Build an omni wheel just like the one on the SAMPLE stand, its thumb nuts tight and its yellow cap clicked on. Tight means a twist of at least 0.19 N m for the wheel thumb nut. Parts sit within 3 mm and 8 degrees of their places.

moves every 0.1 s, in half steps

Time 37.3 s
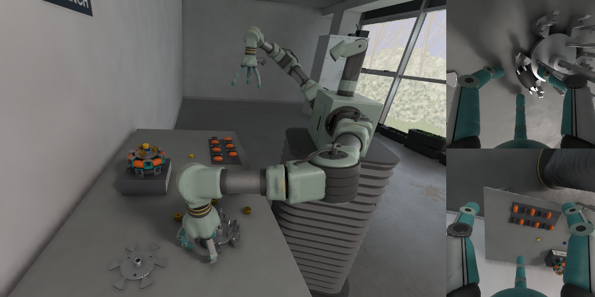C524 R534536559500600500480500402142t500418647i571541647m429541647e593503589 L492622355510598516552481583063t500540647i534480646m466480646e556551339

hold
Re495502498 L503462501e496480502
L503428501
L503398501
L504394505
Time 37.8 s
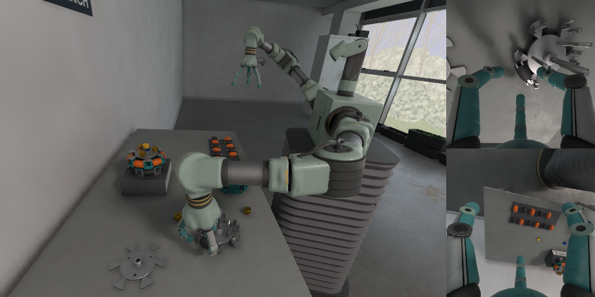C524 R534536559500600500480500402142t500418647i571541647m429541647e592503589 L492613355510598516553481583063t500540647i534480646m466480646e557547338

L504408514500498500500
L503426530498496501500
L504444564497492499500
L505452604496488500500
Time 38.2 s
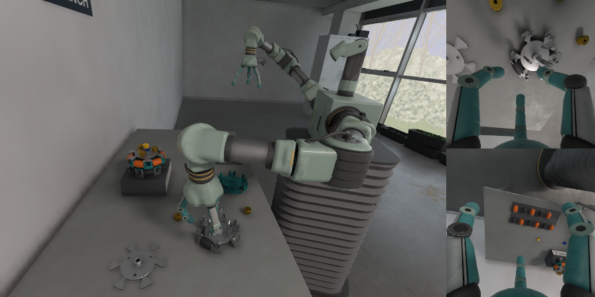C524 R534536559500600500480500402142t500418647i571541647m429541647e592503589 L493600359509598516551482584063t500540647i534480646m466480646e557542338

L508462633495484498500
L508470649493482499500
L510480652493480499500
L508486653494480501500
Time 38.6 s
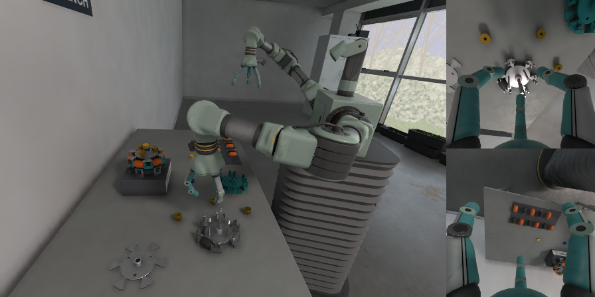C524 R534536559500600500480500402142t500418647i571541647m429541647e592503589 L493594383508599513542485590063t500540647i534480646m466480646e551540343

L510492652494480501500
L508496653496480502500
L509500655496480502500
L508502653496480502500
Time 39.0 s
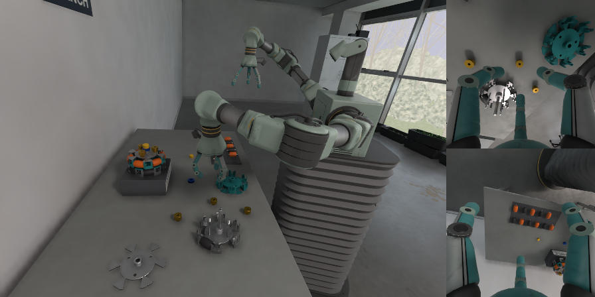C524 R534536559500600500480500402142t500418647i571541647m429541647e592503589 L494594409506599510531489594063t500540647i534480646m466480646e541540353

L510504652494480501500
L510508652495480503500
L510512652495480503500
L510514652496480502500
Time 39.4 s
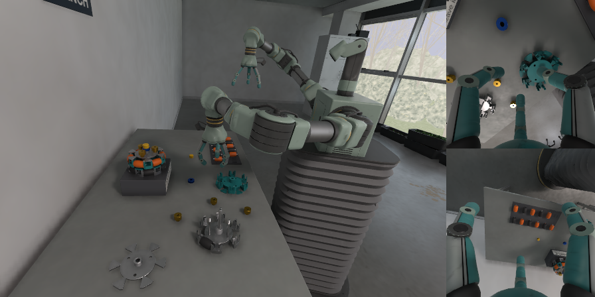C524 R534536559500600500480500402142t500418647i571541647m429541647e593503589 L496596435504600507520493598063t500540647i534480646m466480646e528540370

L509516650496480502500
L509520650496480502500
L508524649495480503500
L508528649495480504500
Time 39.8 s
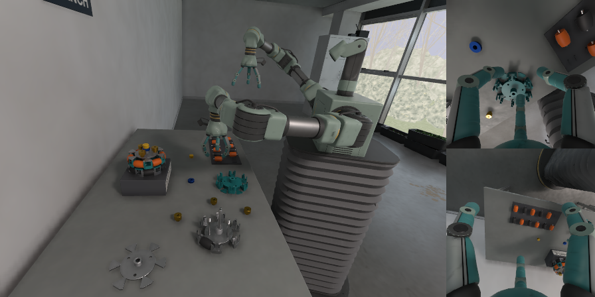C524 R534536560500600500480500402142t500418647i571541647m429541647e593503589 L497599462503600504508496600063t500540647i534480646m466480646e519542393

L508534647495480504500
L509540644497480504500
L508544633497482504500
L508548620497484504500
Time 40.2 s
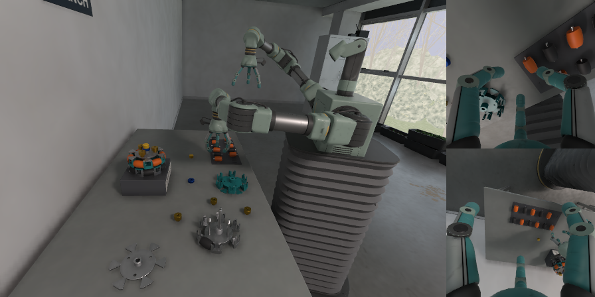C524 R534536560500600500480500402142t500418647i571541647m429541647e593503589 L498606487502600501496499600063t500540647i534480646m466480646e517546418

L506540592497488504500
L506534564499492503500
L503518534
L503506512501498502500
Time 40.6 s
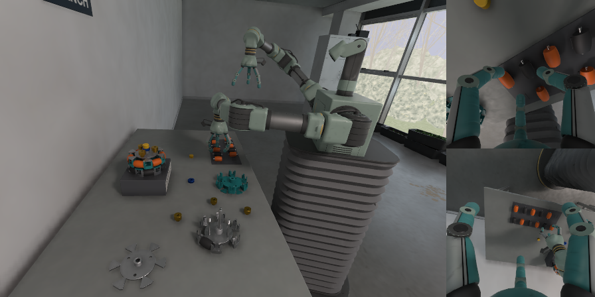C524 R534536560500600500480500402142t500418647i571541647m429541647e593503589 L499613501500600500490501600063t500540647i534480646m466480646e519550433

hold
hold
L501498497
L501500497
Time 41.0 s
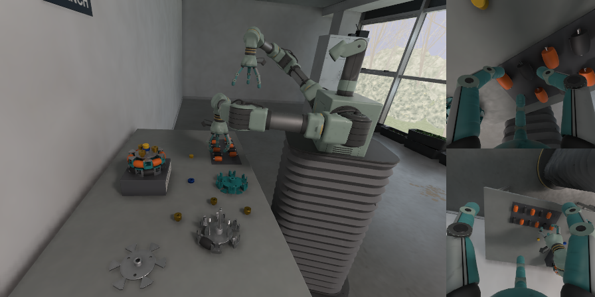C524 R534536560500600500480500402142t500418647i571541647m429541647e593503589 L498613501500600500490500599063t500540647i534480646m466480646e519550433

L502514495
L503530492502498499500
L503542492
L502542495
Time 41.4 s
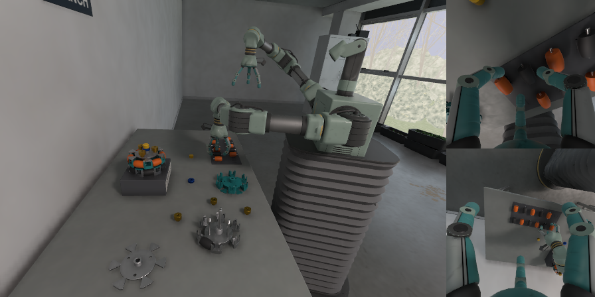C524 R534536560500600500480500402142t500418647i571541647m429541647e593503589 L499618500500600500489500599063t500540647i534480646m466480646e519553432

L503528496
hold
hold
hold
hold
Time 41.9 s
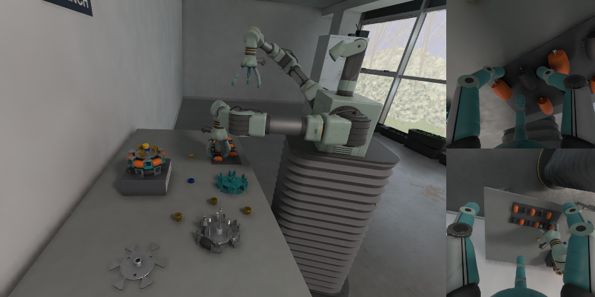C524 R534536560500600500480500402142t500418647i571541647m429541647e593503589 L499621500500600500489500599063t500540647i534480646m466480646e519555432

L501498497
Lt500495500i496503500m504502500
hold
Lt500495500m504502500
Lt500495500i496502500m504502500
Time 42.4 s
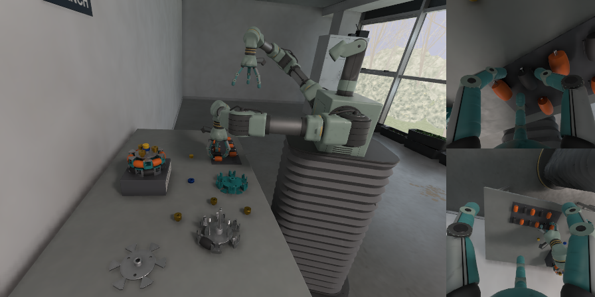C524 R534536560500600500480500402142t500418647i571541647m429541647e593503589 L498621500500600500489500599055t500535647i531482646m469482646e519556432

Lt500495500i496502500m503502500
Lt500501500i496502500m503502500
Lt500502500i496502500m503502500
Li496502500m503502500
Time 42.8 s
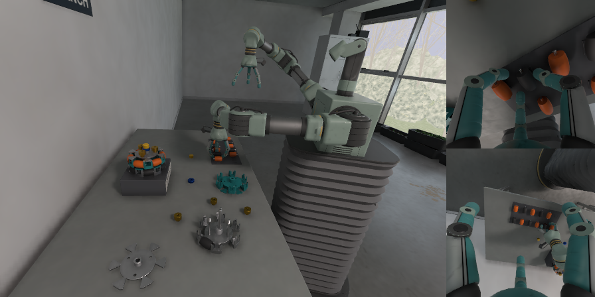C524 R534536560500600500480500402142t500418647i571541647m429541647e593503589 L499621500500600500489500599048t500534647i527485646m473484646e519556432

Li496502500m503502500
Li496502500m503502500
Li496502500m503502500
Li496502500m503502500
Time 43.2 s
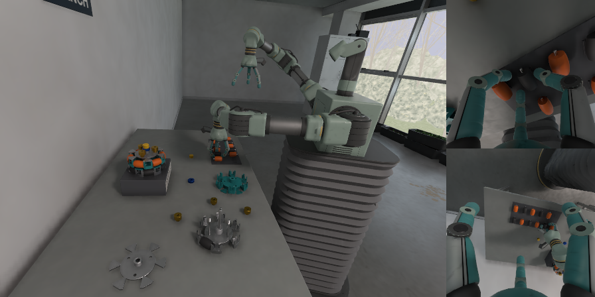C524 R534536560500600500480500402142t500418647i571541647m429541647e593503589 L498621500500600500489500599042t500534647i522487646m477486646e519556432

Li496503500m503502500
Li496503500m503502500
Li496503500m503502500
Li496502500m503502500
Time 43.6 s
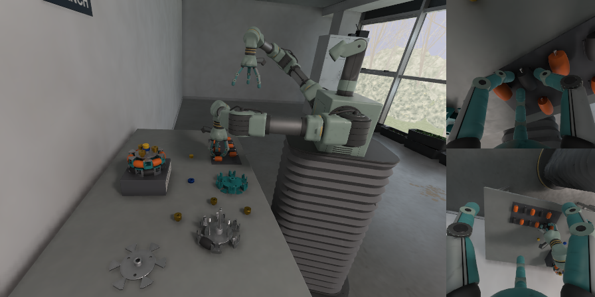C524 R534536560500600500480500402142t500418647i571541647m429541647e593503589 L498621500500600500489500599036t500534647i518490647m480488646e519556432

Li496502500m504502500
Li496502500
Li496502500m504502500
Li496503500m504502500
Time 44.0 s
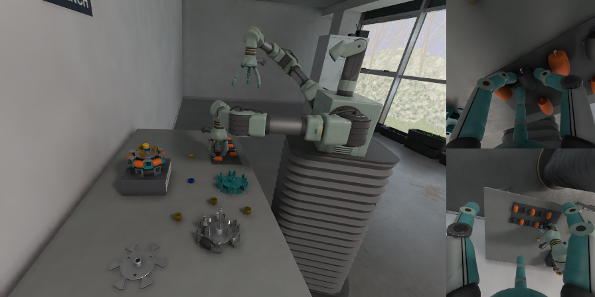C524 R534536560500600500480500402142t500418647i571541647m429541647e593503589 L498621500500600500489500599029t500534647i513492647m484490646e519556432

Li496503500m504502500
Li496502500m504502500
Lm504502500
Lm504502500
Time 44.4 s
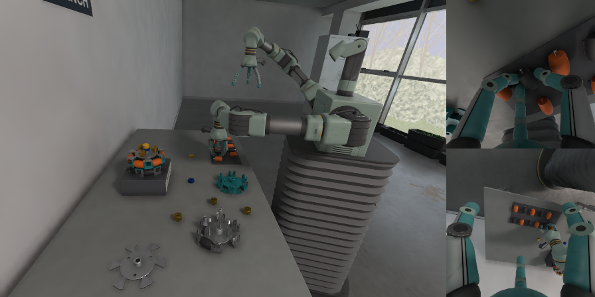C524 R534536560500600500480500402142t500418647i571541647m429541647e593503589 L498621500500600500489500599023t500535647i509494647m488493646e519556432

Lt500499500m500501500
Lt500494498i494504496m504503497
Lt500490497i489507493m509505494
Lt500490497i489507493m510505494
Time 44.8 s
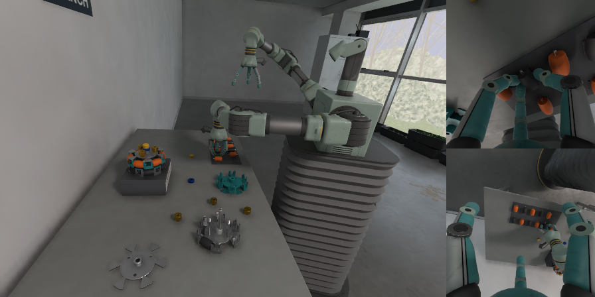C524 R534536560500600500480500402142t500418647i571541647m429541647e593503589 L498621500500600500489500599018t500533646i506495645m492495645e519556432

Lt500490497m507505495
Li492507494m506505496
Lt500490497m507505495
Li492508494m508505495
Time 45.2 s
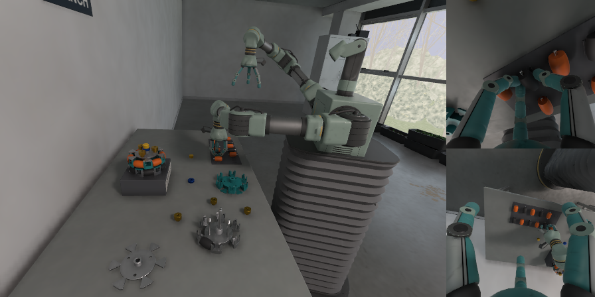C524 R534536560500600500480500402142t500418647i571541647m429541647e593503589 L498621500500600500489500599016t500532646i505495645m493495644e519556432

Li492508495
Lt500489497
Li492508494
Lm509506495
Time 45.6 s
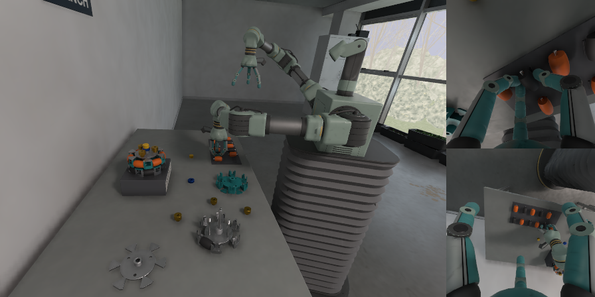C524 R534536560500600500480500402142t500418647i571541647m429541647e593503589 L498621500500600500489500599016t500532646i505495645m493495644e519556432

hold
hold
L502498495
hold
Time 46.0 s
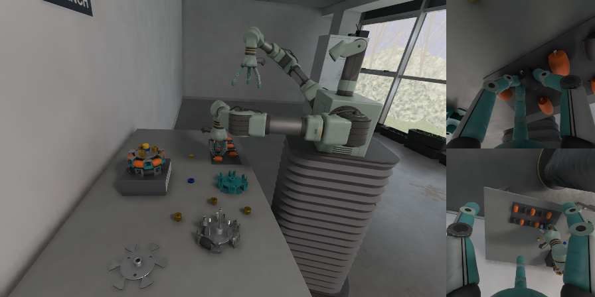C524 R534536560500600500480500402142t500418647i571541647m429541647e593503589 L499621500500600500489500599016t500532646i506495645m493496644e519556432

hold
hold
Li492509494m508506494
hold
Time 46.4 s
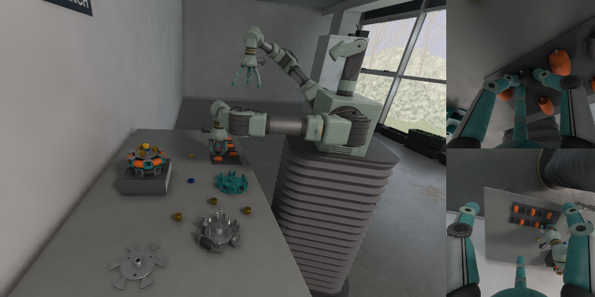C524 R534536560500600500480500402142t500418647i571541647m429541647e593503589 L498621500500600500489500599016t500532646i506496645m493496644e519556432

L503494496
L502476495
L503456488
L505438464502498499500
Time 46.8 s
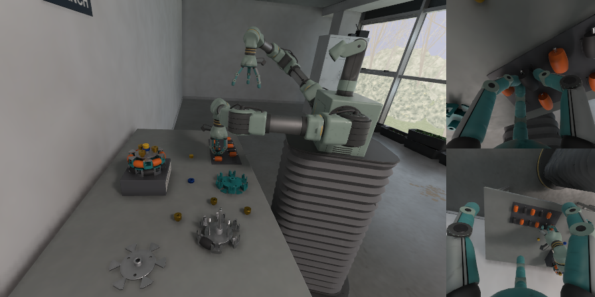C524 R534536560500600500480500402142t500418647i571541647m429541647e593503589 L499617499500600500489500599016t500533646i506496645m494496644e518554431

L506432433504496498500i493509495e489470430
L508432396505492497500
L510436371507492497500
L512442357508490494500
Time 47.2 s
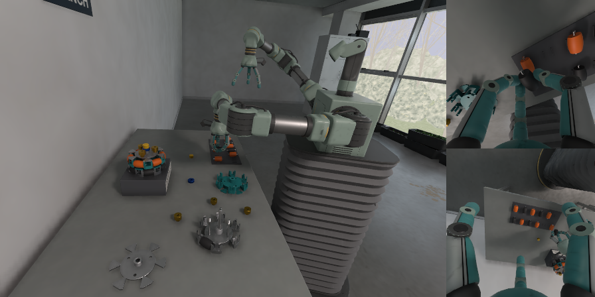C524 R534536560500600500480500402142t500418647i571541647m429541647e593503589 L500606482501600504485496599016t500533646i506496646m494496644e517548415

L512446353508490494500
L512452353508490494500
L514456352506490495500
L513460350506490495500
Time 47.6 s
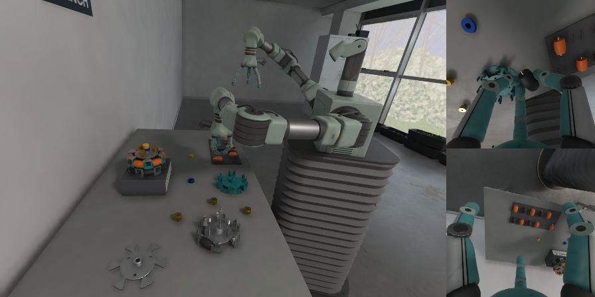C524 R534536560500600500480500402142t500418647i571541647m429541647e593503589 L501598457504600509479492597016t500533646i506496646m494496644e521545388

L513462350506490493500
L512466348507490492500
L514470347507490492500
L514472347508490494500
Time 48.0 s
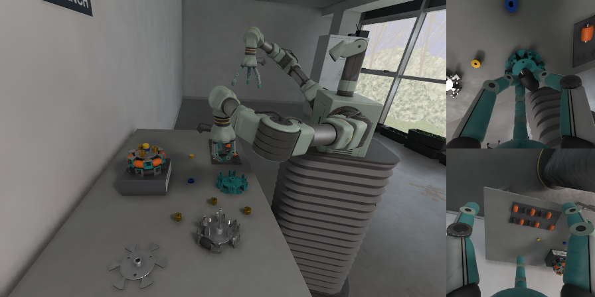C524 R534536559500600500480500402142t500418647i571541647m429541647e593503589 L503593431507599514473488595016t500533646i506496646m494496644e532543364

L514476347506490495500
L512478348506490495500
L514482347506490493500
L514486347506490493500
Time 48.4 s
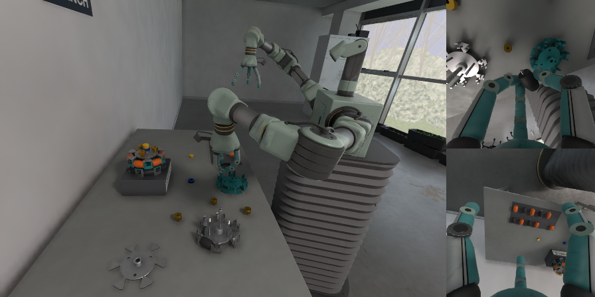C524 R534536559500600500480500402142t500418647i571541647m429541647e593503589 L505590405509598519466485593016t500533646i506496646m494496644e547543346

L514492347506490493500
L512498348506490493500
L512504348506490493500t500488496i494509495m507507494
L513516350506490493500
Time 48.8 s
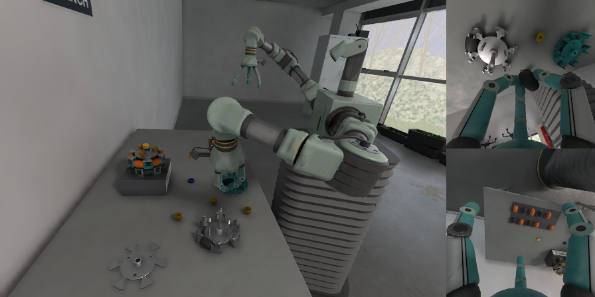C524 R534536559500600500480500402142t500418647i571541647m429541647e593503589 L507590378512596523460483590015t500533646i507496646m494496643e562544335

L512528353506490493500
L513546368506492495500
L511562388505492496500
L509580425
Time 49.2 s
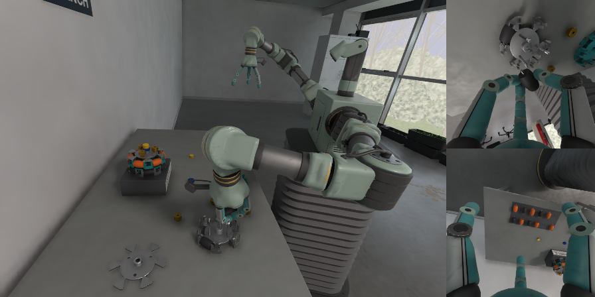C524 R534536559500600500480500402142t500418647i571541647m429541647e592503589 L509598356514595528455481587015t500533646i507496646m494496643e570547331

L506588457
L503584483
L502568495500500500500
L503540501
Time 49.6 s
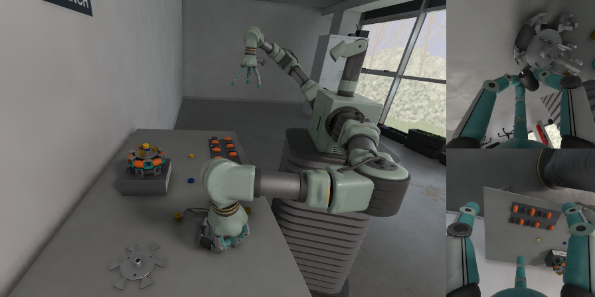C524 R534536559500600500480500402142t500418647i571541647m429541647e592503589 L509613352515595528454481587015t500533646i507496646m494496643e571550330

hold
L503502501m506507495
hold
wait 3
L502496504
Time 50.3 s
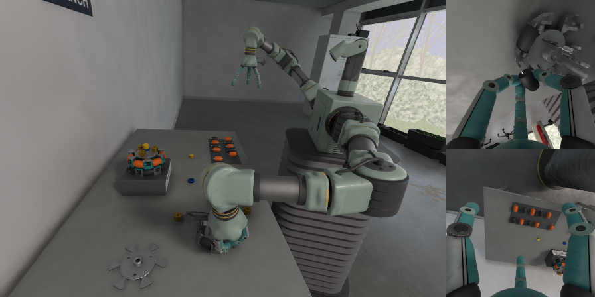C524 R534536559500600500480500402142t500418647i571541647m429541647e592503589 L509614352515595528454481587015t500533646i507496646m494496643e571551330

L503496505
hold
L503496505
hold
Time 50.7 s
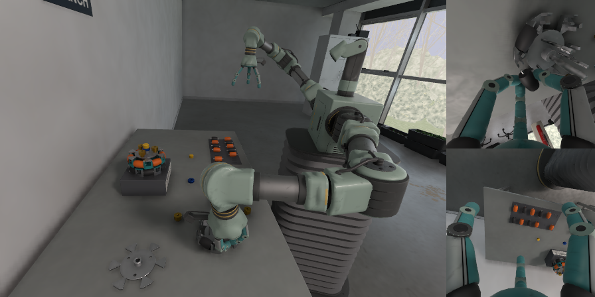C524 R534536559500600500480500402142t500418647i571541647m429541647e592503589 L509614353515595528454481587015t500533646i507496646m494496643e571551330

hold
hold
Lm505507496
L500498500500504500500
L498500501503508501500
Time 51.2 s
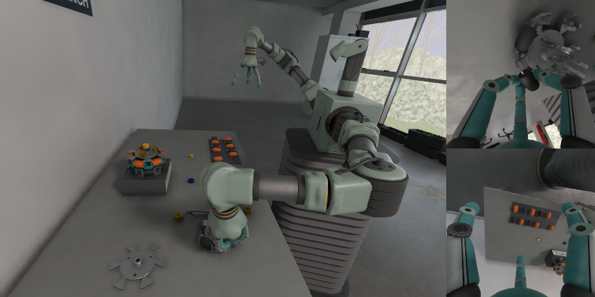C524 R534536559500600500480500402142t500418647i571541647m429541647e592503589 L509614353515595528455481587016t500533646i507496646m494496643e571551331

L496502502503512501500
L496504502503510501500
L499504503
L501506502
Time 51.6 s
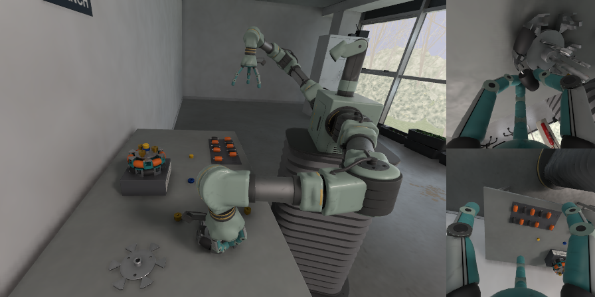C524 R534536559500600500480500402142t500418647i571541647m429541647e592503589 L508616353516594529460480589016t500533646i507496646m494496643e569551331

L503506501
L503506501498500505500
L503504501493500512500
L503502501490500520500
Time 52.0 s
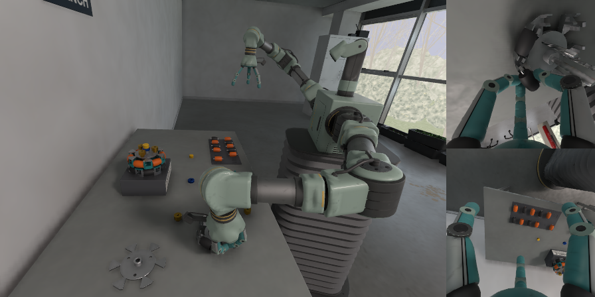C524 R534536559500600500480500402142t500418647i571541647m429541647e592503589 L508617353512596527461480590016t500533646i507496646m494496643e570551331

L505502502486500527500
L506504504488500526500
L507506506492500520500
L506508504494500512500
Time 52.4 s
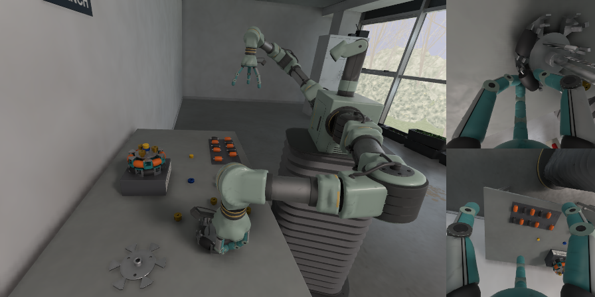C524 R534536559500600500480500402142t500418647i571541647m429541647e592503589 L508618353500598521464481591016t500533646i507496646m494496643e577551328

L505510502
L504512503
L503512501
L503510501
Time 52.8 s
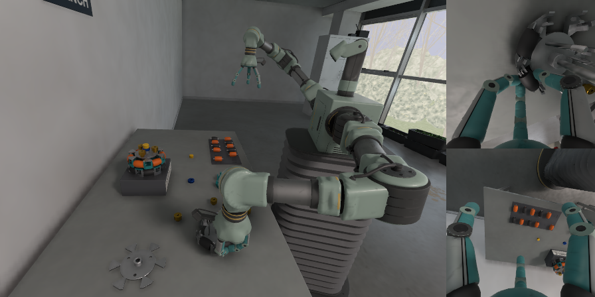C524 R534536559500600500480500402142t500418647i571541647m429541647e592503589 L508621353498598519464481591016t500533646i507496646m494496643e578552328

L503506501
hold
hold
L503498501
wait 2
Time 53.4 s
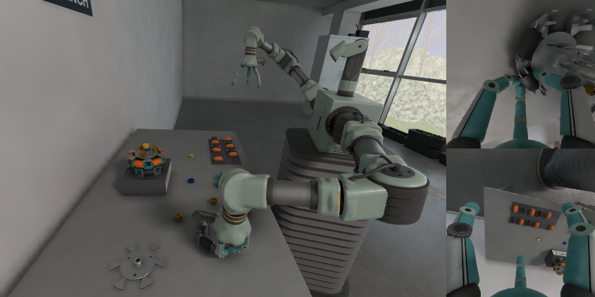C524 R534536559500600500480500402142t500418647i571541647m429541647e592503589 L508622353498598520464481591016t500533646i507496646m494496643e578552328

hold
Lt500491497i495506497m503505497
Lt500497499i499502499m501502499
Lt500501500i501500500m499500500
Lt500502500i502499500m498499500
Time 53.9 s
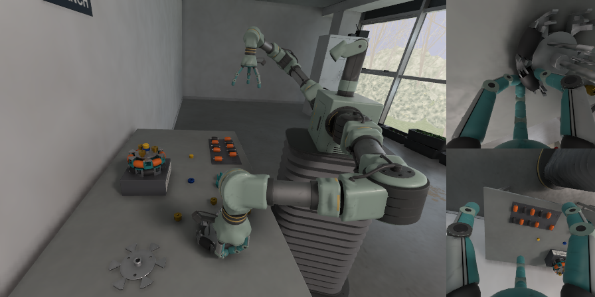C524 R534536559500600500480500402142t500418647i571541647m429541647e592503589 L508622353498598520464481591018t500534647i507496646m493496644e578552328

Lt500503500i503498500m497498500
Lt500504500i505497500m495497500
Lt500512500i520489500m479488502
Lt500511500i524486501m477487503
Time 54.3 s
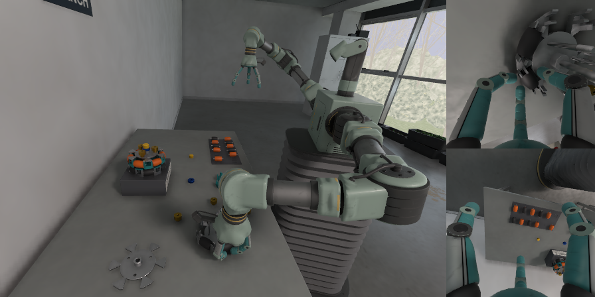C524 R534536559500600500480500402142t500418647i571541647m429541647e592503589 L508622353498598520464481591040t500543647i518490646m482489645e578552328

Lt500506500m480489503
Lt500499500m489494501
Lt500495500
Lt500494500
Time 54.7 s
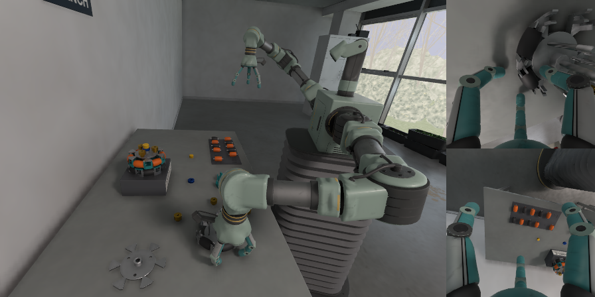C524 R534536559500600500480500402142t500418647i571541647m429541647e592503589 L508622353498598520464481591064t500543647i533481647m467481647e578552328

Lt500495500
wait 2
Lt500499500
R503498507 L501488502
R508498531 L501458502
